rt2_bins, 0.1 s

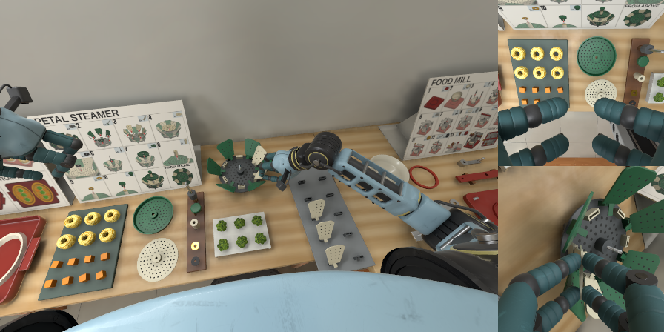R 433 -116 103, 32 47 -82, 43 70 57, 0, tips 18 -6 131, 19 8 131, -19 7 131, -19 -8 131. L 368 322 322, 0 0 -100, 0 -100 0, 20, tips 19 18 109, 19 -18 109, -19 -18 109, -19 18 109. Base. Head -9 57. Camera 122 -10 639, 53 -8 -84, -15 -99 0

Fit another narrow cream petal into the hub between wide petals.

0 128 128 128 128 128 128 255 128 128 128 128 128 128 128 128 128 128 128 128 128 128 128 128 128 128 210 128 128 128 128 128 128 128 128 128 128 128 128 128 128 128 128 128
